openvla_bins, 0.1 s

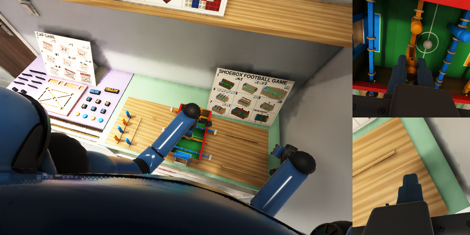R 479 162 740, 28 6 96, 83 49 -27, 0. L 65 83 859, 0 48 88, 30 -84 46, 17. Base. Camera 923, 0 -48 -88

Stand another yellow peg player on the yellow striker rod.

128 128 128 128 128 128 0 128 131 134 128 128 128 0 128 128 128
